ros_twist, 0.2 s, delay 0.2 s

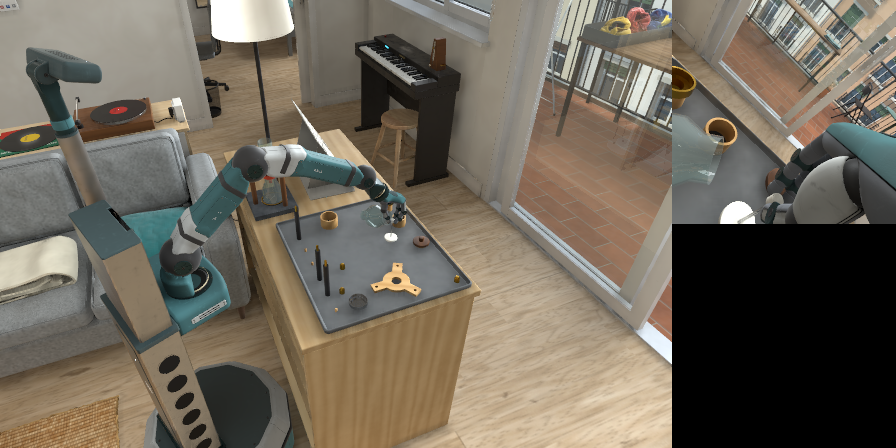R 710 -220 122, 0 0 -100, 94 -34 0, 5, tips 16 35 124, 21 57 125, 4 53 125. Base. Camera -251 -1056 1094, 51 60 -62, 74 -67 -4

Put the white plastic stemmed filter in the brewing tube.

twist: {linear: {x: -0.001, y: 0.004, z: 0.175}, angular: {x: 0.00, y: 0.00, z: 0.00}}
gripper: {position: 0.000}
thumb: {thumb_x: 0.000, thumb_y: 0.000, thumb_z: 0.000}
index: {index_x: 0.000, index_y: 0.000, index_z: 0.000}
middle: {middle_x: 0.000, middle_y: 0.000, middle_z: 0.000}
cmd_vel: {linear: {x: 0.000, y: 0.000}, angular: {z: 0.00}}
